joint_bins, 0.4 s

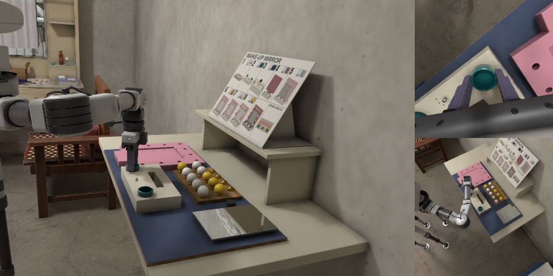R joints 39 100 -88 127 -81 86 -93, 589 160 67, 0 0 -100, -1 100 0, 42. Torso joints 551. Base. Camera 852 -920 501, -2 96 -28, 100 4 7

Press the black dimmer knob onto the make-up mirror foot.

128 129 129 128 130 129 128 140 128 128 128 128
